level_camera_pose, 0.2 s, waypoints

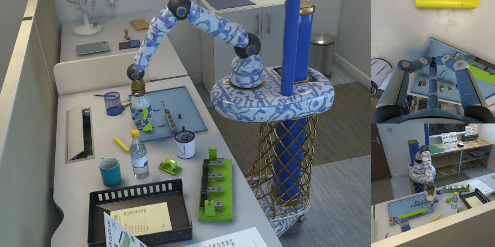R -255 1012 1604, 1 100 0, -10 0 100, 10, tips 0 -12 146, 11 6 146, -12 7 146. Base. Camera 1106, -3 54 84, 100 6 0
R436753651501600500490500600010t500500500i500500500m500500500 B500500500

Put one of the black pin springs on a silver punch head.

R442749641501600500472500596000t500504498i495498497m506497497
